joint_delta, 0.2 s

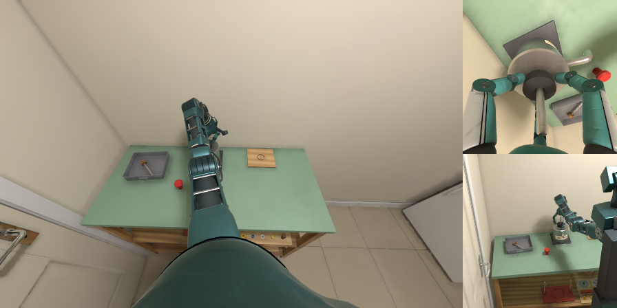R joints -10 61 50 -29 -92 -116, 688 70 144, 3 14 -99, -52 85 11, 58, tips 0 -38 152, 33 19 152, -32 19 152. Torso joints 661. Base. Camera 108 -7 714, 66 -6 -75, -9 -100 0

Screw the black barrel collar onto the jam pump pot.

R526472561643586205497t500503501i497498501m504498500 B500500500
